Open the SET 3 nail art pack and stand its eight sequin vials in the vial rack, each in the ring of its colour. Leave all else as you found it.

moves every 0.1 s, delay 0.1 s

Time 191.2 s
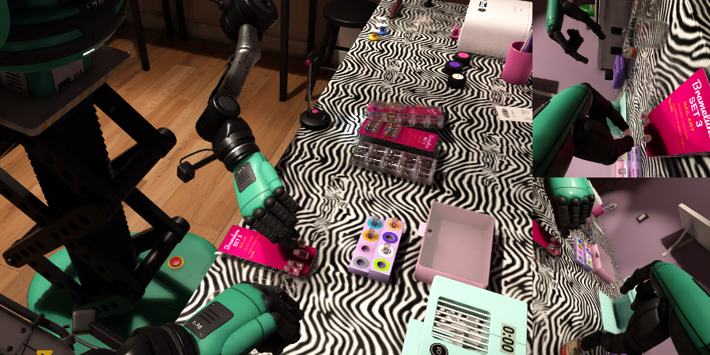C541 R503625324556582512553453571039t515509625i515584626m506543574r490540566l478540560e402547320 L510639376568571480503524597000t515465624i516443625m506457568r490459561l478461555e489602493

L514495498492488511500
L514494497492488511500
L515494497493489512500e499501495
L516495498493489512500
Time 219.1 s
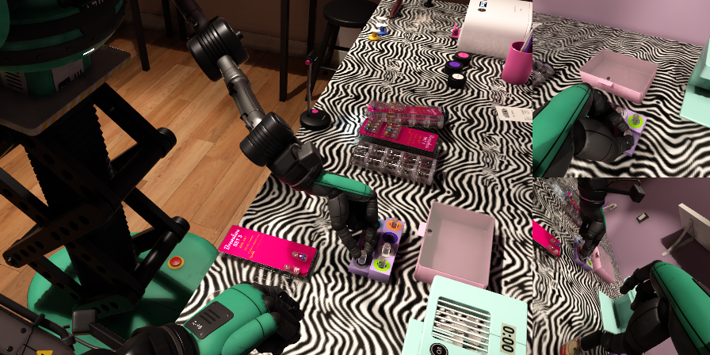C541 R503625324556582512553453571039t515509625i515584626m506543574r490540566l478540560e402547320 L536643374523582447408500461000t515463625i516443626m506456568r490459560l478460555e475609471

hold
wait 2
L500500501
L500501500
L500502500
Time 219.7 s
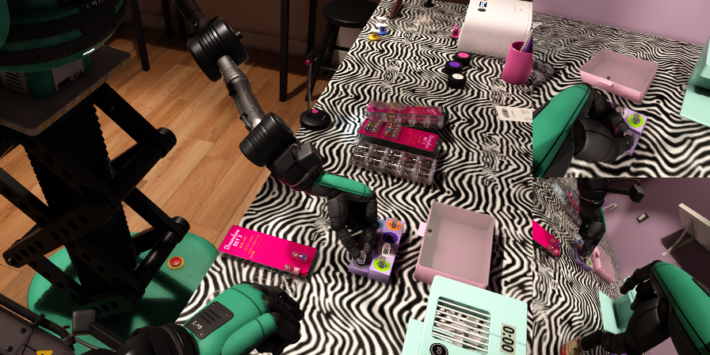C541 R503625324556582512553453571039t515509625i515584626m506543574r490540566l478540560e402547320 L535643374523582447408501461000t515463625i516443626m506456568r490459560l478460555e475610471

L500503499
L500503500
hold
hold
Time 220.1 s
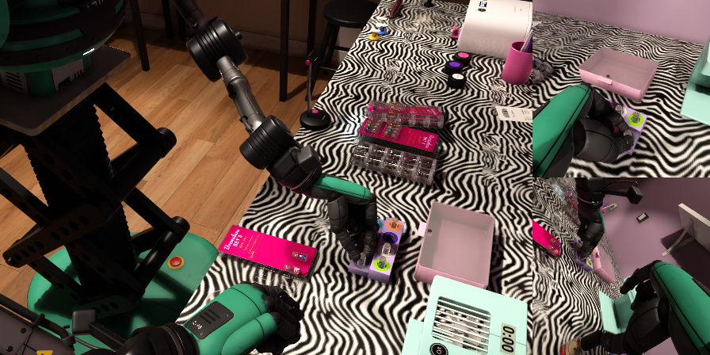C541 R503625324556582512553453571039t515509625i515584626m506543574r490540566l478540560e402547320 L535644374523582447408500461000t515463625i516443626m506456568r490459560l478460555e474610471

hold
Lt500497499i500503499
Lt499500500i500501500
Lt500501500i500499500
Lt500502500i500498500
Lt501502500i500498500
